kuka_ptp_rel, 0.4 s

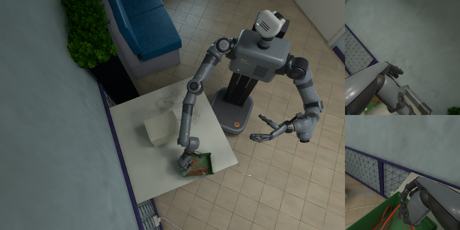R joints 65 28 -67 32 -127 33 -104, 802 -148 138, 27 36 -89, 81 -58 1, 0, tips 16 39 109, 24 49 110, 6 46 63, -14 43 56. L joints 12 45 7 117 -81 54 -131, 491 116 524, -6 -99 -16, -100 5 2, 96, tips 17 13 122, 29 -106 124, 6 -107 125, -18 -107 121. Torso joints 723. Camera 909 -83 1585, -27 -21 -94, -41 91 -8

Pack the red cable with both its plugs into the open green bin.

R: PTP_REL {A1 -2.07, A2 -5.25, A3 -2.24, A4 -2.80, A5 -3.33, A6 -4.06, A7 2.96}
R: SET_ring({ring_x 0.0, ring_y 0.0, ring_z 1.1})
